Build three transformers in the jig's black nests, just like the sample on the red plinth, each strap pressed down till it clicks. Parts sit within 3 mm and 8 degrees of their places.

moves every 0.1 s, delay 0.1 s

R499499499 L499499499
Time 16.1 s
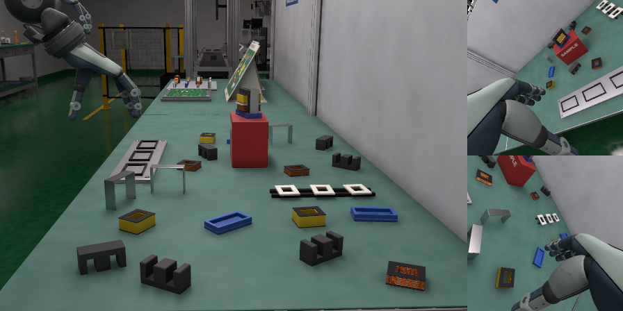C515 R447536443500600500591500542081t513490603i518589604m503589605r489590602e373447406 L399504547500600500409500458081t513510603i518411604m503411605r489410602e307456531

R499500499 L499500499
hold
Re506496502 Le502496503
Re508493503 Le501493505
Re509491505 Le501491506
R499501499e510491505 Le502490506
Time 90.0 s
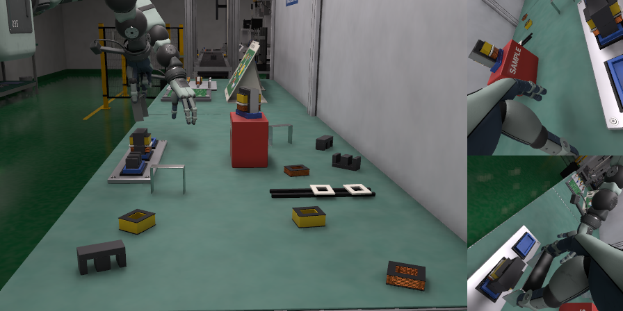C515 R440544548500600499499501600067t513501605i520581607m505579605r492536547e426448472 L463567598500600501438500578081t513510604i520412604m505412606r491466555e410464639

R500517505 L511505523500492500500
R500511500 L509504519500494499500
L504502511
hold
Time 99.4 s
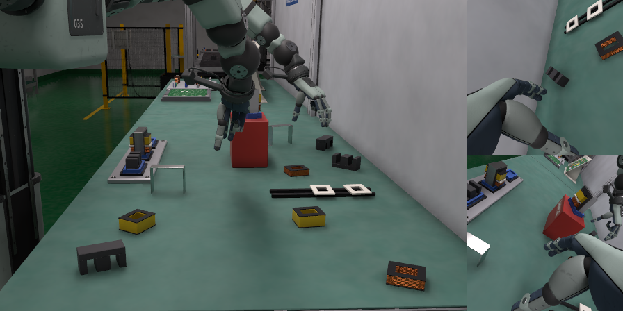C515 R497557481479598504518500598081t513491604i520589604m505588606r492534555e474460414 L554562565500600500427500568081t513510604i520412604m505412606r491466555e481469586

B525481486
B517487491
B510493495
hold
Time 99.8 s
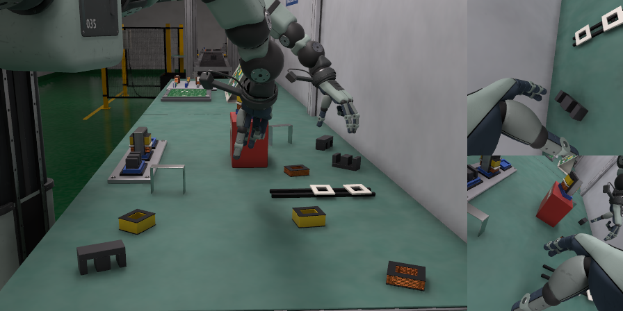C515 R506557466479598505522500598081t513491604i520589604m505588606r492534555e480460400 L566562548500600500430500571081t513510604i520412604m505412606r491466555e494469573

hold
hold
hold
hold
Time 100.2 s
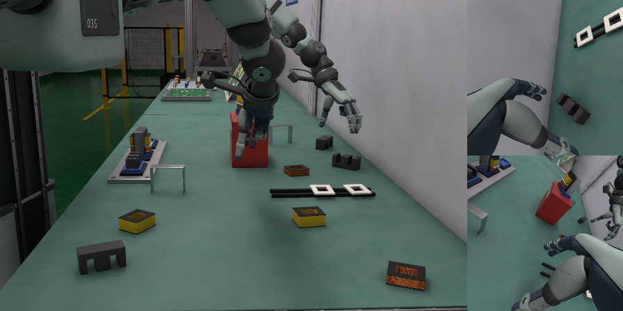C515 R506556466479598504522500597081t513491604i520589604m505588606r492534555e480460399 L567562548500600499430501571081t513510604i520412604m505412606r491466555e496469572

hold
hold
hold
hold
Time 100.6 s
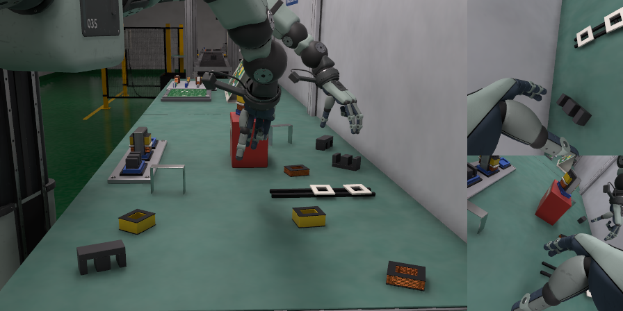C515 R507557466479598505523500597081t513491604i520589604m505588606r492534555e480461399 L567562547500600500430500571081t513510604i520412604m505412606r491466555e496469571

L501502495500498500500
L505507490500496500500
L508513485500494500500
L509518483501492500500
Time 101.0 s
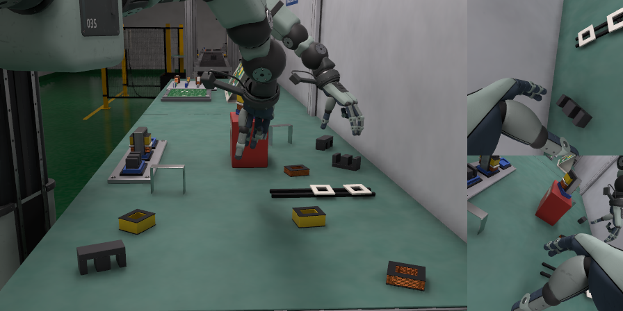C515 R506556466479598505522500597081t513491604i520589604m505588606r492534555e480461399 L568564545500600499428500569081t513510604i520412604m505412606r491466555e497470570

L507519485501492500500
L504517490500493499500
L501513495
L499509498
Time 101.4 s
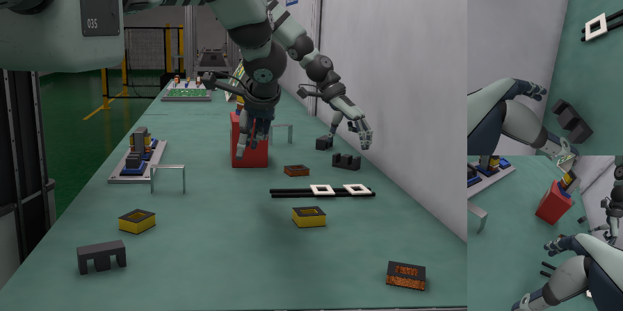C515 R507557466479598505523500597081t513491604i520589604m505588606r492534555e480461399 L572572540500600500421500561081t513510604i520412604m505412606r491466555e501476565

L499504499500500500500
hold
hold
hold
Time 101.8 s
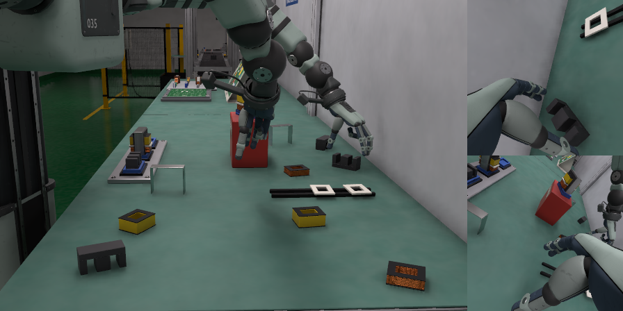C515 R506557466479598505522500597081t513491604i520589604m505588606r492534555e480461399 L572575539500600500420500560081t513510604i520412604m505412606r491466555e502478564

hold
hold
L498498501
hold
hold
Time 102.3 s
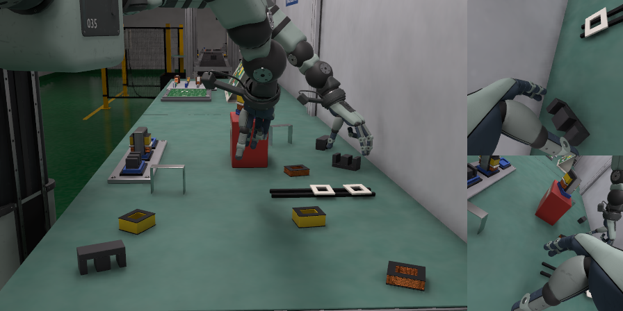C515 R506557466479598505522500597081t513491604i520589604m505588606r492534555e480461399 L572574540500600500420500560081t513510604i520412604m505412606r491466555e501478564

hold
R505502492500504499500t500507501i500495501m500497500 L498507499t500498501i500507501m500503500
R511504484500508499500i500493501m500496500 L498514499t500494501i500510501m500506500
R516505477500512499500m500496500 L499514499t500491501i500512501m500509500
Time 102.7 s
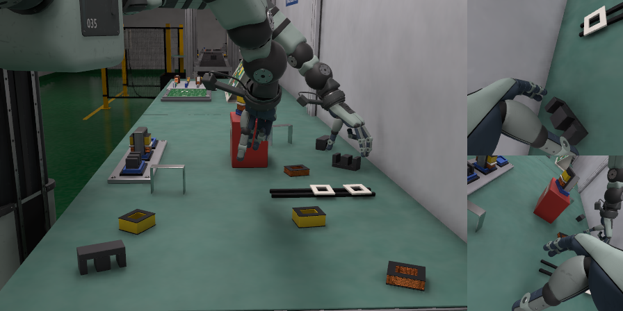C515 R508557464480598505526500597079t513494604i520585605m505586606r492534555e480461399 L572577540500600500420500560081t513509604i520416605m505413606r491466555e502479564

R518505474500515498500i500497500m500496500 L499509498t500489501i500511500m500510500
R519505472499517498500t500503500i500499500m500499500 L499504499i500505500m500511500
R519505473499517498500t500511501i500496501m500496500r500500499 Lt500499500i499500500m501502500
R518505475499518498500t500499500i500500499m500498500r500500501 Lt500499500i499504500m500501499
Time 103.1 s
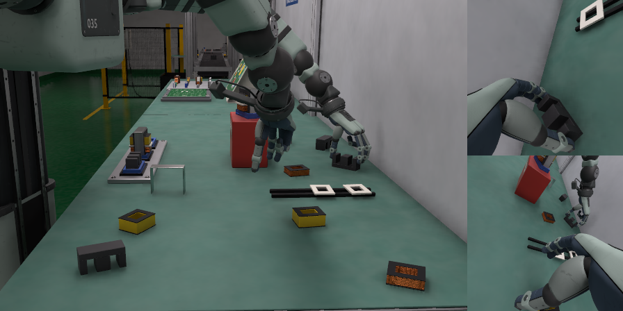C515 R517559454484598509546500589070t513499605i520581606m505583606r492534555e478463392 L572580540500600500420500560063t513500605i520425605m505425606r491466555e502483563

R517505477498518498500t500497500i500501500 L498499500t500489502i499509500m500504499r500500497
R517505477498518498500r500500501 Lt500481502i499512500m500509499
R517506477498517498500i500501500 L498497499
R517505477499517498500 L499493499t501479500i499514500m500510499r500500498
